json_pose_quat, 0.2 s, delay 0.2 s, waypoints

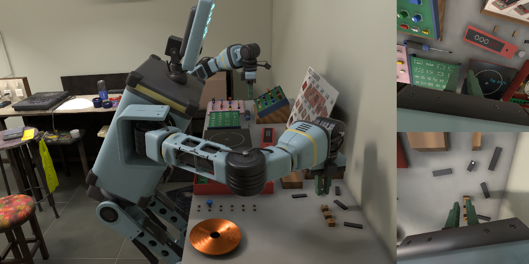R 594 -249 69, -1 0 -100, 98 21 0, 16. L 409 383 196, 0 0 -100, -1 -100 0, 21. Base. Camera 323 -1150 673, -11 91 -39, 99 9 -7
{"right": {"position": [0.594, -0.249, 0.069], "rotation": [0.003, -0.628, -0.778, 0.001], "gripper": 0.016}, "left": {"position": [0.409, 0.383, 0.196], "rotation": [0.001, 1.000, -0.004, -0.002], "gripper": 0.021}, "base": [0.000, 0.000, 0.000]}

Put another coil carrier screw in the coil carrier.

{"right": {"position": [0.597, -0.253, 0.059], "rotation": [0.001, -0.608, -0.794, 0.005]}, "left": {"position": [0.409, 0.383, 0.195], "rotation": [0.001, 1.000, -0.004, 0.000]}, "base": [-0.001, 0.000, 0.000]}
